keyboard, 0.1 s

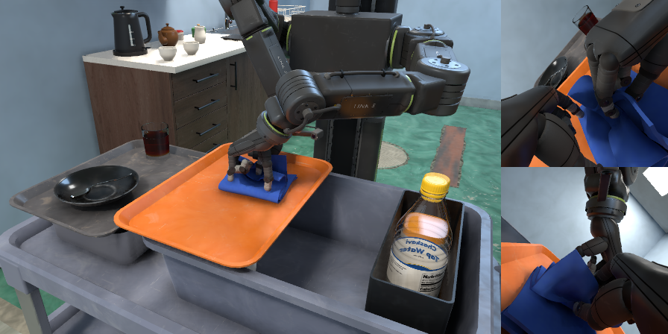R 20 358 722, -32 76 -56, -34 -64 -68, 0, tips 12 35 102, 13 49 104, 6 38 53, -8 36 47, -18 35 43. L -3 355 676, -3 100 -7, 88 -1 -48, 46, tips 12 1 104, 12 -80 105, 5 -37 62, -8 -34 55, -17 -33 50. Camera 1291, 0 43 90, 100 0 0

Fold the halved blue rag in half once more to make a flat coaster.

L> f2
